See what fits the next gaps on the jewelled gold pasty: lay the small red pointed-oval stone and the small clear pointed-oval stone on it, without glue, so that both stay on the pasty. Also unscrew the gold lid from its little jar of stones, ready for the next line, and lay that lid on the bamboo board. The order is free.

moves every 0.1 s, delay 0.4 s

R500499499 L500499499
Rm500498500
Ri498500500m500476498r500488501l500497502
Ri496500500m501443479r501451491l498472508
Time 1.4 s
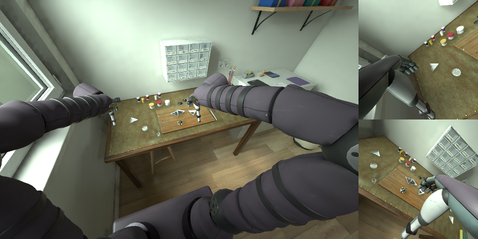C545 R520610377500600500469500595114t515476637i521609641m504609641r487610636l472611618e561530269 L403620379500600500531500405114t515524637i521391641m504391641r487390636l472389618e420535266

Ri495500500m502435452r502429464l501433494
Ri496500500m502457447r504442438l505426459
Rm502484465r502473452l506456439
hold
Rm500499495r501499492l501503483
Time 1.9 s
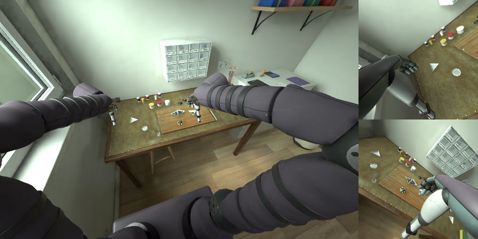C545 R520610377500600500469500595096t515476637i518609641m505564628r488574632l471591625e561530270 L403620379500600500531500405114t515524637i521391641m504391641r487390636l472389618e420535266

Rt500501500i500499500r500501494l501502495
R495505503500498500500t500511502i500488500
R488512509500495500500t500514502i500488500
R477523518501491500500t500515502i500488500
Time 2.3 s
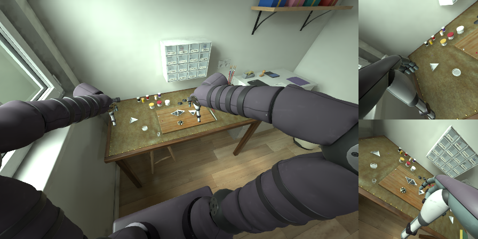C545 R520610377500600500469500595082t515475637i515609641m507535582r491531576l476530568e561530270 L403620379500600500531500405114t515524637i521391641m504391641r487390636l472389618e420535266

R468532525501487501500i500488500
R462539530501485501500i500488499
R458543532501484501500i500488493
R457544533501483501500t500504498i500488486
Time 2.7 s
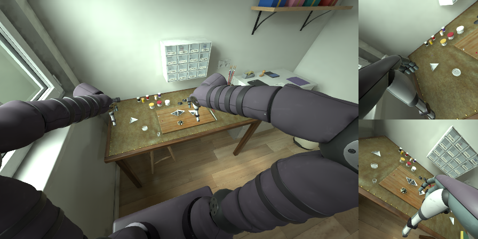C545 R518612379500600500467500594065t515486639i515598641m506535580r491532570l477532563e562530275 L403620379500600500531500405114t515524637i521391641m504391641r487390636l472389618e420535266

R456544533501483501500t500508495i500488484
R457544534502483501500t500511490i500489490
R457544534502483501500t499511485i500489496
R457544534502483501500t499511486i501488499
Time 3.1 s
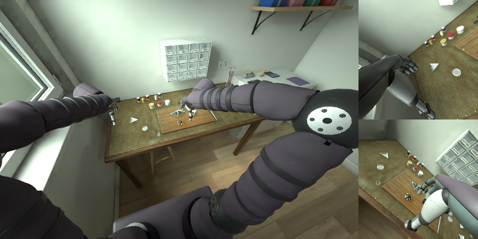C545 R506624389500600500452500588050t515493640i515581636m506535580r491532570l477532563e563535294 L403620379500600500531500405114t515524637i521391641m504391641r487390636l472389618e420535266

R456544534501483501500t500512492i501489500
R456544534502483501500t501510497i501495500
R457544534502483501500t501511499i500496500
R458544534502483501500t501509500
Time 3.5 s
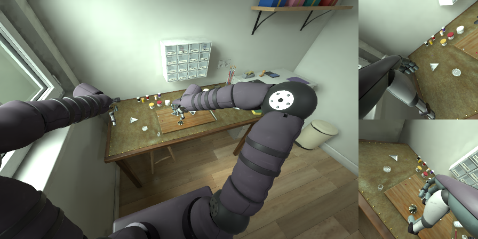C545 R493638399499600500437499577027t515508627i515566623m506535580r491532570l477532563e561545315 L403620379500600500531500405114t515524637i521391641m504391641r487390636l472389618e420535266

R458543535501483501500t501507500i500498500
R462539531501484501500t500497500i501496499r500500499
R468533526501487501500t500502498i502490496m500500497r500501497l500500498
R478523517501491501500t500502500i500499500m500500501r501500500l500499500
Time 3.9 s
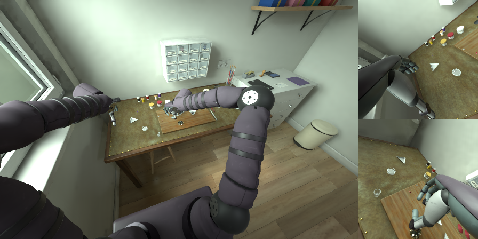C545 R479652410499600501423498564010t516522622i516558623m506535579r491532570l477532563e557560334 L404620379500600500531500405114t515524637i521391641m504391641r487390636l472389618e420535265

R488512510i499503501r500500501
R494505504501498501500l500500501
R498500501
hold
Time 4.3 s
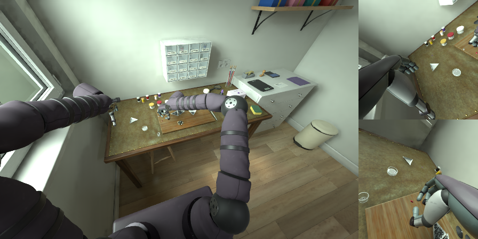C545 R467665420498600501414498551003t516525621i518552621m506535578r491533568l477532562e552579346 L404620379500600500531500405114t515524637i521391641m504391641r487390636l472389618e420535265

hold
hold
hold
Re502504501
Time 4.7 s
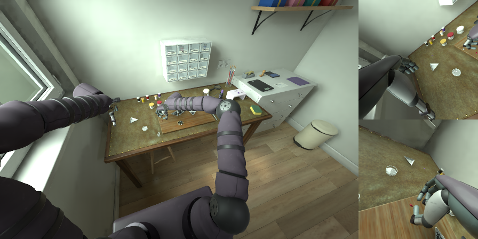C545 R465667422497600501412497548003t516527622i516557623m506535580r491532570l477532563e551581347 L404620379500600500531500405114t515524637i521391641m504391641r487390636l472389618e420535265

R501498498
hold
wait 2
R500501499
R498512501
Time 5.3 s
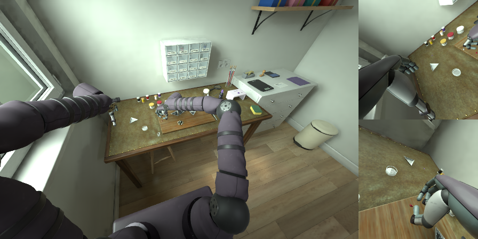C546 R466667422497600502413496549003t516527622i516557623m506535580r491532570l477532563e553582347 L405620380500600500530500405114t515524637i521391641m504391641r487390636l472389618e420535266

R496523503500499500500
R496527503
R497523502
R499513500
R500506499
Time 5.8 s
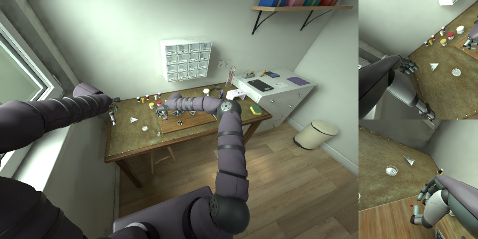C545 R465667422497600502412496548003t516527622i516557623m506535580r491532570l477532563e552582347 L404620379500600500531500405114t515524637i521391641m504391641r487390636l472389618e420535265

R500502499
hold
hold
Rt501505500i501495500
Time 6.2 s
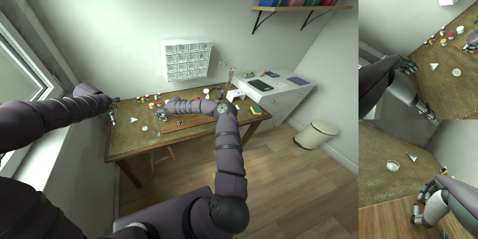C545 R464675423497600501412497547003t516527622i516557623m506535580r491532570l477532563e550586349 L404620379500600500531500405114t515524637i521391641m504391641r487390636l472389618e420535265

hold
Ri501495500
Ri500495500
Ri500495500
Rt499496500i500496500
Rt500499500i500499500m500500499
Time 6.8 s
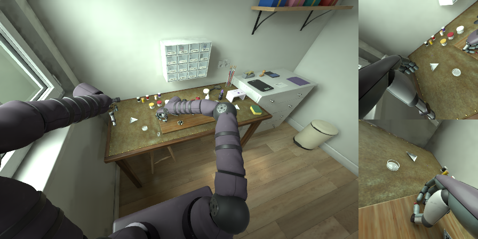C545 R464675423497600502412496547000t517531621i517553623m506535580r491532570l477532563e549587350 L404620379500600500531500405114t515524637i521391641m504391641r487390636l472389618e420535265

Rt500502500i500498499m500500497r500500497l500500497
Rm500500496r500500496
Ri500498499m500500496l500501497
Rm500500496r500501496l500501497
